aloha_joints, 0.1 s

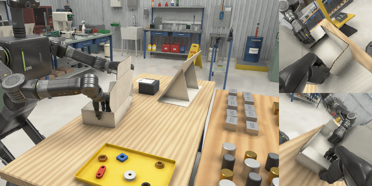R joints 77 20 -62 48 103 -84 -76, 585 -103 61, 2 6 -100, -14 99 6, 48, tips 15 18 124, 22 80 125, 4 81 123, -12 77 121, -28 76 109. L joints 66 27 -55 67 89 -77 -55, 560 115 18, 0 0 -100, -11 99 0, 0, tips 17 -42 123, 16 -54 125, 4 -51 124, -12 -49 120, -27 -49 109. Torso joints 283. Base. Camera 1115 -910 538, -36 86 -36, 92 38 1
[1.147, 0.463, -0.958, 1.163, 1.546, -1.341, -0.953, 0.00, 0.017, -0.042, 0.123, 0.016, -0.054, 0.125, 0.004, -0.051, 0.124, -0.012, -0.049, 0.120, -0.027, -0.049, 0.109, 1.347, 0.350, -1.089, 0.835, 1.798, -1.463, -1.318, 0.50, 0.015, 0.018, 0.124, 0.022, 0.080, 0.125, 0.004, 0.081, 0.123, -0.012, 0.077, 0.121, -0.028, 0.076, 0.109, 0.283, 0.000, 0.000, 0.000]

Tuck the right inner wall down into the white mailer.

[1.152, 0.459, -0.958, 1.155, 1.546, -1.345, -0.953, 0.01, 0.020, -0.069, 0.109, 0.019, -0.035, 0.116, 0.005, -0.043, 0.120, -0.012, -0.049, 0.119, -0.027, -0.049, 0.109, 1.332, 0.339, -1.121, 0.806, 1.758, -1.457, -1.321, 0.34, 0.015, 0.021, 0.124, 0.021, 0.076, 0.125, 0.004, 0.077, 0.125, -0.012, 0.075, 0.122, -0.028, 0.076, 0.109, 0.282, 0.000, 0.000, 0.000]
